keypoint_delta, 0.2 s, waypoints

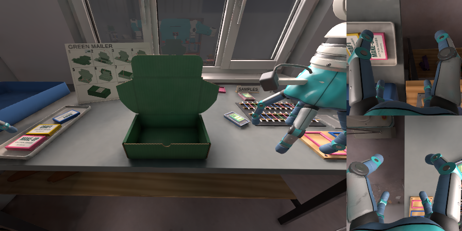R 235 165 176, 1 100 0, 72 -1 70, 97, tips 0 -55 123, 55 0 123, 0 55 123, -55 0 123. L -485 206 181, -1 100 1, 66 1 -75, 126, tips 0 72 123, 73 0 123, 0 -73 123, -73 0 123. Base. Head 0 35. Camera 1042, 0 57 82, 100 0 0

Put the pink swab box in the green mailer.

R500500501497499496503500503t500500500i500500500m500500500r500500500 L500500501500500499500501499t500500501i500500500m500500500r500500500 B527500500
